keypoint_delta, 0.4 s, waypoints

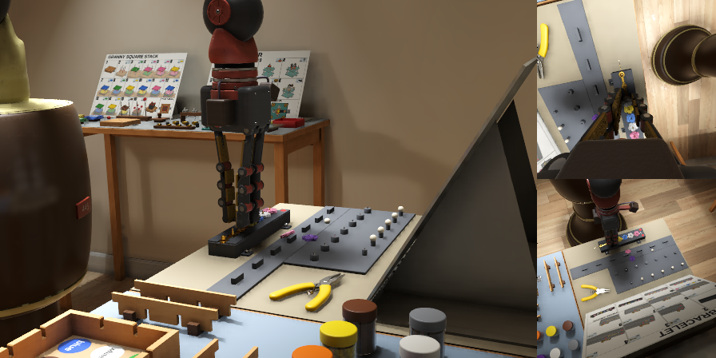R -49 232 888, -1 100 0, -83 -1 55, 20. Camera 287, 0 21 98, 100 2 0

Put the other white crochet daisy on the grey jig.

R499508499483501512517501490
